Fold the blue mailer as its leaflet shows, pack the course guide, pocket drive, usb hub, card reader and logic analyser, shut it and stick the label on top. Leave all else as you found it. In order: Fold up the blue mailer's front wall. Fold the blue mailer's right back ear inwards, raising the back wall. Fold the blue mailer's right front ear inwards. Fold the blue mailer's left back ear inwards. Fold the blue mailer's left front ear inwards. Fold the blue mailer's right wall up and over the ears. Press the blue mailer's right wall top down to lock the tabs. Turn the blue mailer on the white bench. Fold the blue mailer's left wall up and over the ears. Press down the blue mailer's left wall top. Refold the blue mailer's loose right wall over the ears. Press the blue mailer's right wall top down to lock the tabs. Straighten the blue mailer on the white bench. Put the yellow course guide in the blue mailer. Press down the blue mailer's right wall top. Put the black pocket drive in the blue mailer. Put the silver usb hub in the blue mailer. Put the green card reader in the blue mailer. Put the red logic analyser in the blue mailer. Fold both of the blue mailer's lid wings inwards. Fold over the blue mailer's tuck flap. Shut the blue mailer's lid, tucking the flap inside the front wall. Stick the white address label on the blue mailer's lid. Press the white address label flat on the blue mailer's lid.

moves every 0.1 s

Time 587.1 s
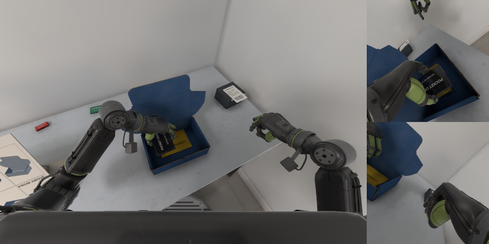C554 R564612323481591538458458580000t521544581i517548624m506543574r490540566l478539560e590616222 L476624318500600500408500461069t516493625i524409625m505409625r490457556l478458551e406612266 E500555

L499499500
hold
hold
hold
L503516503
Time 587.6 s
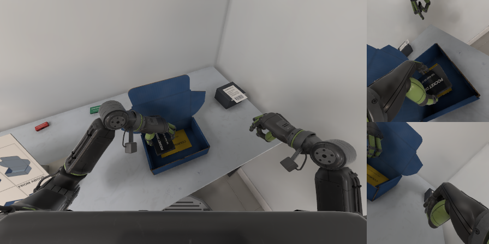C554 R564612323481591538458458580000t521544581i517548624m506543574r490540566l478539560e590616222 L475624318500600500408500461069t516493625i524409625m505409625r490457556l478458551e406612266 E500555

L506533506
L505541507
L503538506e507508486
L502530503
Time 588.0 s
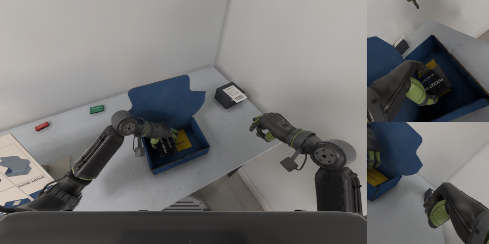C554 R564612323481591538458458580000t521544581i517548624m506543574r490540566l478539560e590616222 L478640321500600500408500461069t516493625i524409625m505409625r490457556l478458551e408616261 E500555

L501520500
L500512498
L500508498
hold
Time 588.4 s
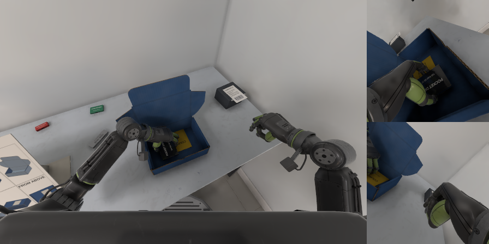C554 R564612323481591538458458580000t521544581i517548624m506543574r490540566l478539560e589616222 L478647321500600500408500461069t516493625i524409625m505409625r490457556l478458551e409617258 E500555

hold
L499499500
hold
L499500500t500480498i500510500m500510499
Lt500493500i500503500m500503500
Lt500501500i500499500m500499500
Lt500503500i500497500m500497500
Lt500504500i500495500m500495500
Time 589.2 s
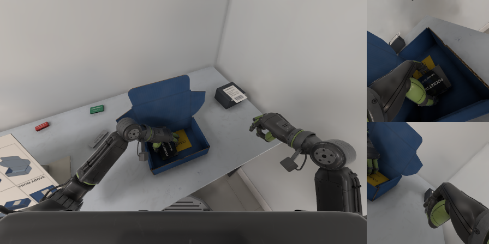C554 R564612323481591538458458580000t521544581i517548624m506543574r490540566l478539560e589616222 L478647321500600500408500461074t516496625i524406625m506406625r490457556l478458551e409617258 E500555

Lt500511500i500492500m500492500r500502504l501502502
Lt499509500i500496500m500491500r500501504l501503504
Lt499504499i500501500m501493500r500502507l500501504
Lm501496500l500501503
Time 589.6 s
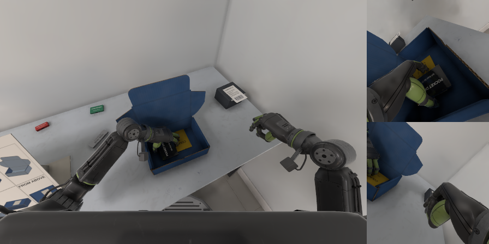C554 R564612323481591538458458580000t521544581i517548624m506543574r490540566l478539560e589616222 L478647321500600500408500461089t515504624i524402625m506397625r490459562l478460555e409617258 E500555

Lt500499500r500500503
L500497499r500500502l500500502
L500486499m500501500r500500502l500500502
L500473499m500504500
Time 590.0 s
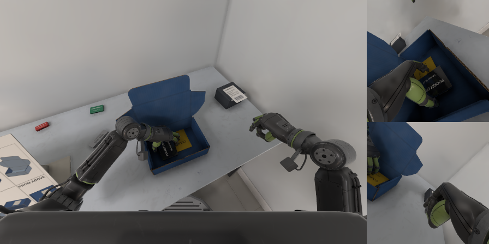C554 R564612323481591538458458580000t521544581i517548624m506543574r490540566l478539560e589616222 L478643321500600500408500461089t515504624i524403625m507397625r490460565l478461557e408617259 E500555

L500463496m500506500r500500501l500500502
L499461492
L495463490l501500501
L493469490
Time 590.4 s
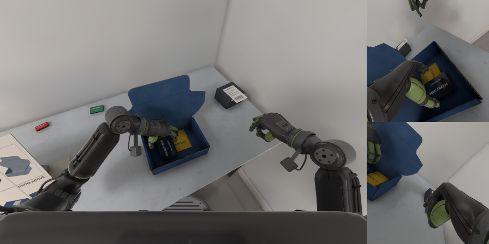C554 R563612323481591538458458580000t521544581i517548624m506543574r490540566l478539560e589616222 L477628318500600501408500461086t515504624i524403625m507402625r490460566l479461559e407614264 E500555

L495482493
Ll500500501
hold
hold
L482499492500498500500t500488500i500512500m500512500e489499486
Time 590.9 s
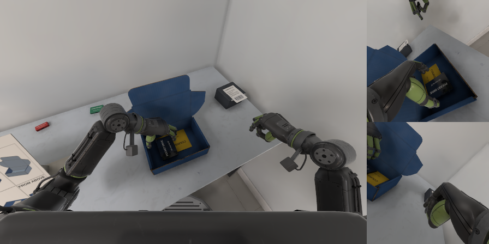C554 R564612323481591538458458580000t521544581i517548624m506543574r490540566l478539560e589616222 L476625317500600500408500461086t515504624i524403625m507402625r490460566l479461560e406613265 E500555

L464499484500497500500
L457499479500497500500t500490500i500512500m500512500
L458499480500497500500t500497500i500505500m500505500
L457499479500497500500t500497500m500503500e468480458
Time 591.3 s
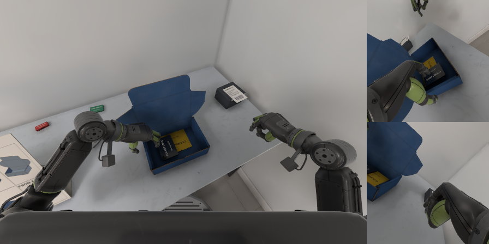C554 R564612323481591538458458580000t521544581i517548624m506543574r490540566l478539560e590616222 L460624309500600501410500457060t515492625i524417625m507416625r490460566l479461560e393608251 E500555

L456500480499497500500t500498500i500501500
L459502484499494500500t500490499i499505499m500505499r500500498l500500498
L463505489500489500500t500497500i500502500m500502500r499500500l500500499e488485458
L467508494500485501500t500501500i500499500m500499500r500500501
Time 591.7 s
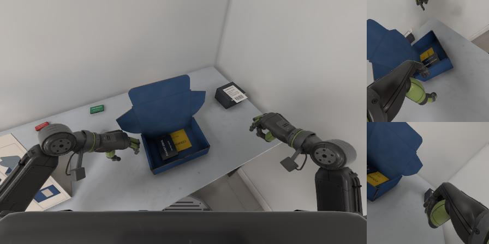C554 R564612323481591538458458580000t521544581i517548624m506543574r490540566l478539560e590616222 L444625303500600500413501450051t515486624i523420625m506419625r490460565l479460559e383600232 E500555

L470510498500483501500l500500501
L472510501500481501500
L472510501499481500500
L473511500499481500500
